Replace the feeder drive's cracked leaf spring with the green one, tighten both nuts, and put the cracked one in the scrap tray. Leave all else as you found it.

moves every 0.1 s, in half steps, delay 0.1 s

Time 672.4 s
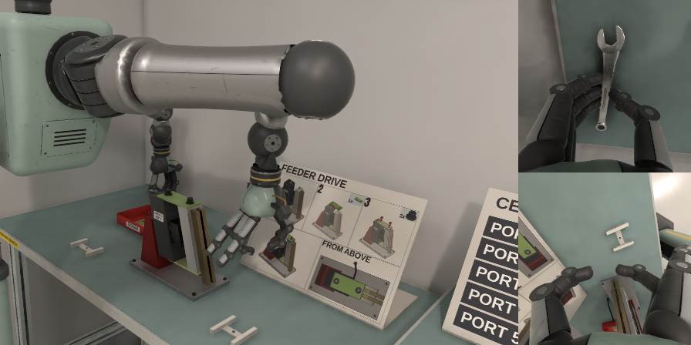C516 R505603467500600499413500450030t500475629i523599632m500523631r477602629e515511399 L420643662503600504435505424008t500515645i523489646m500489646r477489646e376536607

L500502497
L498502496
L498498499
hold
hold
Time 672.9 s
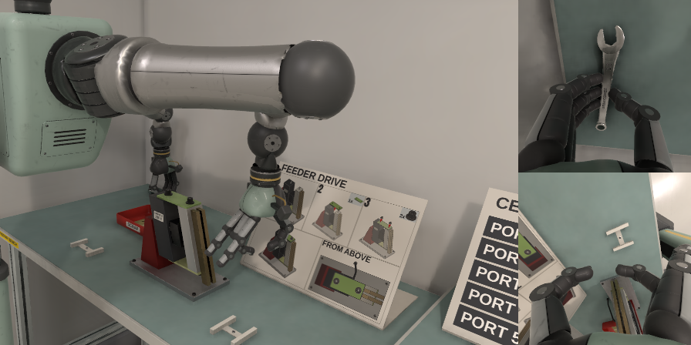C516 R505603467500600499413500450030t500475629i523599632m500523631r477602629e515511399 L420643662503600504435505424008t500514644i523489646m500489646r477488646e377536606

hold
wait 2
L497496498t500490496i500505498m500506498r500505498
Lt500499500i500501500m500501500r500501500
L498494496t500501500i500499500m500499500r500499500
L498494496
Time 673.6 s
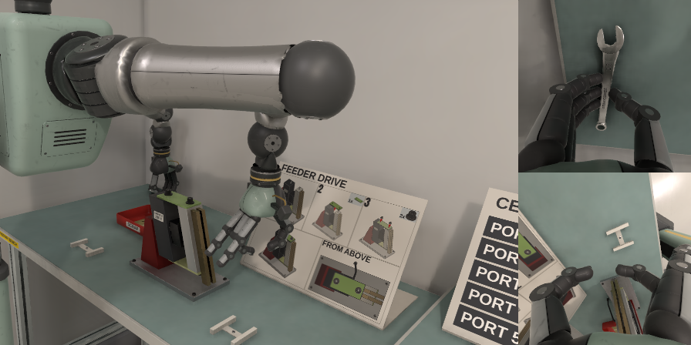C516 R505603467500600499413500450030t500475629i523599632m500523631r477602629e515511399 L420643662503600504435505424009t500515645i523488646m500488647r477488646e377536606

L497492498t500500499i500499500m500499500r500499500
L498492499t500501500i500499500m500499500r500499500
L498490499t500504500i500495500m500496500r500496500
L497488498t500508500i500491500m500491500r500491500
L497486498t500509500i500490500m500490500r500490500
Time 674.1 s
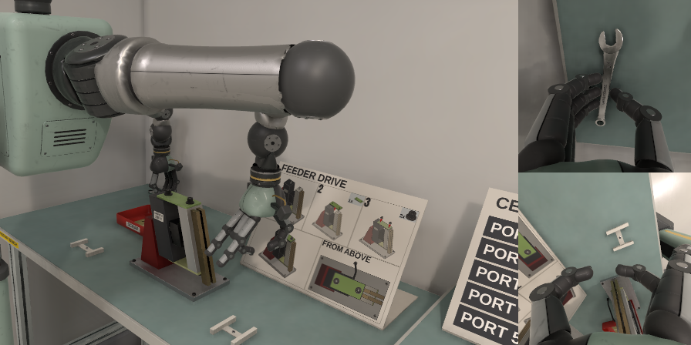C516 R505603467500600499413500450030t500475629i523599632m500523631r477602629e515511399 L420642662503600504435505424013t500517645i523486647m500486647r477486647e376535607

L498484496t500506500
L498476496
L496468495
L492460494
L489456491
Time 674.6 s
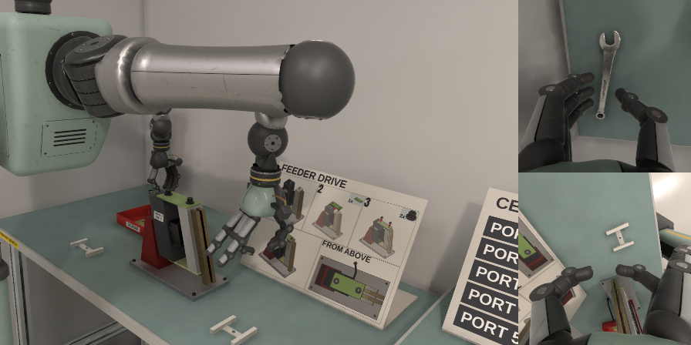C516 R505603467500600499413500450030t500475629i523599632m500523631r477602629e515511399 L420636661503600504435505424031t500525645i523477647m500477647r477476647e373532608

L487458490
L487462490
L488470493
L489476494
L495486496
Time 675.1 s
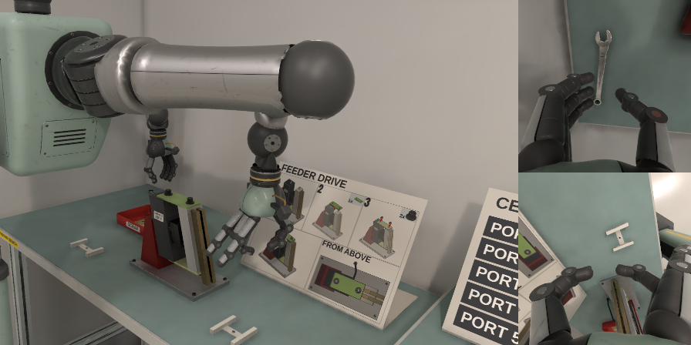C516 R505603467500600499413500450030t500475629i523599632m500523631r477602629e515511399 L417626659503600504435505424031t500525645i523476647m500476647r477476647e365525610

hold
hold
hold
L496494492500502500500t500501500i500498500m500498500r500499500
L493490482500506500500t500505500i500495500m500495500r500495500
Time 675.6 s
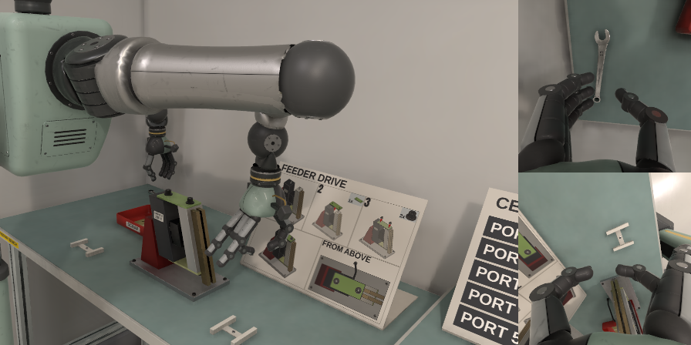C516 R505603467500600499413500450030t500475629i523599632m500523631r477602629e515511399 L417625659503600504435505424031t500525645i523476647m500476647r477476647e364524610

L491484470500512500500t500508500i500492500m500492500r500492500
L486478459500520500500t500511500i500490500m500489500r500489500
L481470450500526500500t500512500i500488500m500488500r500488500e453474502
L477464442500532500500t500513500i500488500m500488500r500488500
L475462438498534499500t500513500i500488500m500488500r500488500
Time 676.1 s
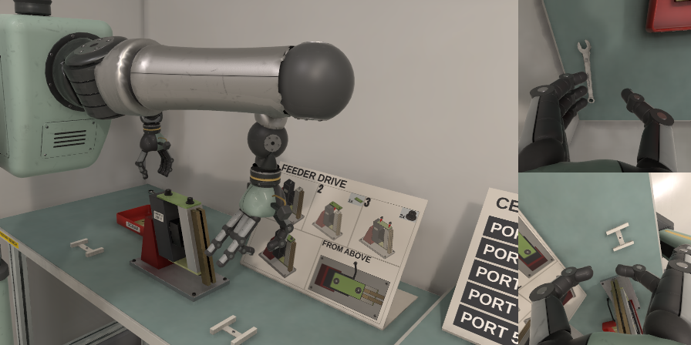C516 R505604467500600499413500450030t500475629i523599632m500523631r477602629e515512399 L414619649503600504423505437055t500536645i523464647m500464647r477464647e354520611

L476462436497534500500t500512500i500489500m500490500r500490500
L478466440499534502500i500493500
L482466445500534500500
L480468447498534499500
L480470447499534502500
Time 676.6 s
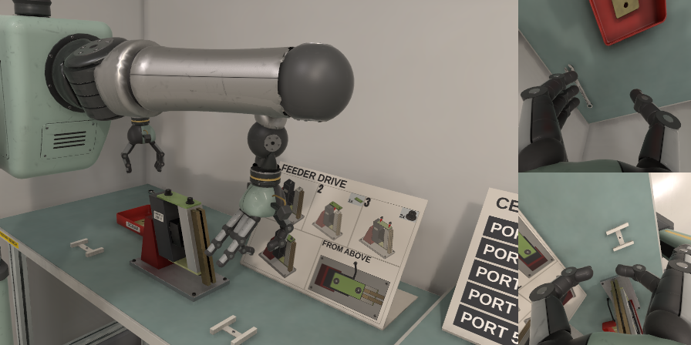C516 R505603467500600499413500450030t500475629i523599632m500523631r477602629e515512399 L408610633505600502406505465078t500549645i523453647m500453647r477453647e340515610

L480470447499534502500e476478494
L480470447499534502500e478470493
Re502496504 L480470447499534502500
L479472448499534502500
L482472451498534499500
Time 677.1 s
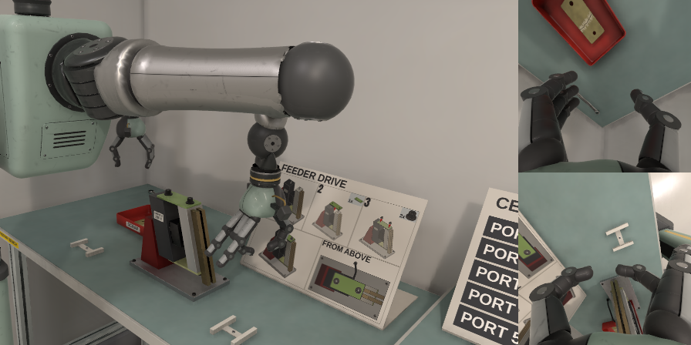C516 R505603467500600499413500450030t500475629i523599632m500523631r477602629e515512399 L403602619504600501400504497079t500550645i523453647m500453647r477453647e331510607

L484476452498534499500
L487476455500534500500e489482494
L489478456499534502500
L488478457499534502500
L486480459500534500500
